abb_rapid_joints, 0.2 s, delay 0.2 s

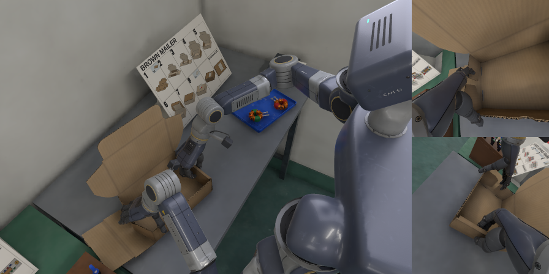R joints 32 71 -92 89 77 -57 -14, 472 -20 42, -2 -10 -99, 34 93 -10, 5, tips 15 37 124, 23 56 123, 5 57 123, -10 43 53, -23 41 51. L joints 34 37 -51 101 15 -102 31, 490 194 57, -21 2 -98, -97 -16 20, 96, tips -8 -4 122, 22 -130 107, 4 -130 108, -12 -130 104, -31 -125 84. Torso joints 559. Base. Camera 105 477 922, 35 -56 -75, -88 -47 -6
T_ROB_R: MoveAbsJ [31.7,70.9,-91.8,89.4,77.1,-57.3,-13.7], vmax, fine, tool0;
T_ROB_R: g_MoveTo 4.6;
T_ROB_R: Set_thumb [14.6,37.1,123.8];
T_ROB_R: Set_index [22.6,56.2,123.3];
T_ROB_R: Set_middle [5.5,57.2,122.9];
T_ROB_R: Set_ring [-10.2,42.9,52.9];
T_ROB_R: Set_little [-22.6,41.4,50.7];
T_ROB_L: MoveAbsJ [34.2,36.8,-51.3,100.9,15.3,-101.9,31.0], vmax, fine, tool0;
T_ROB_L: g_MoveTo 96.0;
T_ROB_L: Set_thumb [-8.1,-3.8,121.9];
T_ROB_L: Set_index [21.7,-129.6,106.6];
T_ROB_L: Set_middle [4.0,-130.2,108.2];
T_ROB_L: Set_ring [-12.1,-130.5,104.4];
T_ROB_L: Set_little [-30.9,-124.9,83.6];
Set_torso [559.4];
Set_base [0.0,0.0,0.0];

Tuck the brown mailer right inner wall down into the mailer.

T_ROB_R: MoveAbsJ [31.7,69.3,-92.8,87.7,77.6,-56.8,-15.1], vmax, fine, tool0;
T_ROB_R: g_MoveTo 0.0;
T_ROB_R: Set_thumb [19.6,73.0,104.9];
T_ROB_R: Set_index [21.1,44.1,118.6];
T_ROB_R: Set_middle [5.5,45.1,116.8];
T_ROB_R: Set_ring [-10.6,43.4,56.2];
T_ROB_R: Set_little [-22.1,41.4,51.1];
T_ROB_L: MoveAbsJ [34.3,39.2,-50.5,99.1,18.6,-103.1,26.5], vmax, fine, tool0;
T_ROB_L: g_MoveTo 94.1;
T_ROB_L: Set_thumb [-8.0,-8.8,122.9];
T_ROB_L: Set_index [15.7,-131.1,105.0];
T_ROB_L: Set_middle [6.6,-124.6,110.8];
T_ROB_L: Set_ring [-12.2,-130.3,104.8];
T_ROB_L: Set_little [-30.8,-125.0,83.5];
Set_torso [558.1];
Set_base [0.0,0.1,0.0];
